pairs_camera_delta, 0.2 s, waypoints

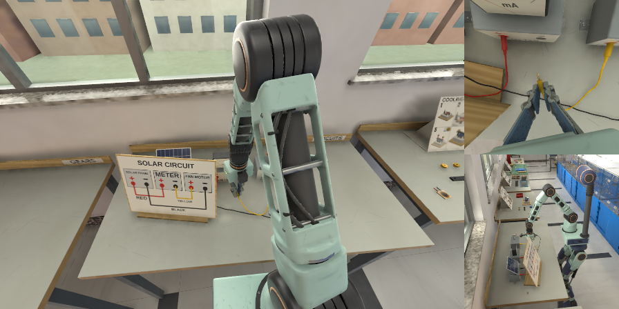R 21 160 773, -1 71 71, 92 -27 29, 10. Base. Camera 728, 0 -71 -71

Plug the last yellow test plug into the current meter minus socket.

position x=-6 y=-15 z=+22 rotation rx=+0.3 ry=+6.6 rz=+6.3 grip=-10 | base forward=+0 left=+0 turn_left=+0.0
